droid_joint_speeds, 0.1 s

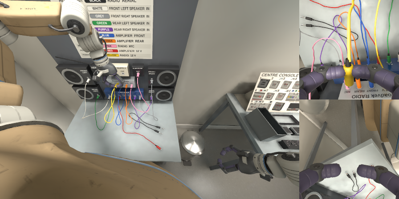R joints 73 59 -99 121 -48 -12 -22, 314 -217 171, 12 42 -90, -96 27 0, 20, tips 0 -19 130, 0 18 131. L joints 125 59 -122 111 -74 18 65, 366 366 331, 6 -13 -99, -24 96 -15, 6, tips 0 11 129, 0 -12 129. Torso joints 589. Base. Head 26 50. Camera 85 33 713, 57 28 -77, 43 -90 0

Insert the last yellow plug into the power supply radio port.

[0.00, -0.01, 0.00, -0.02, 0.00, 0.01, -0.01, 0.84, 0.000, 0.000, 0.000, 0.000, 0.000, 0.000, -0.10, 0.26, -0.09, -0.76, 0.13, -0.10, -0.49, 1.00, 0.000, 0.000, 0.000, 0.000, 0.000, 0.000, 0.002, 0.000, 0.000, 0.00, 0.00, 0.00]
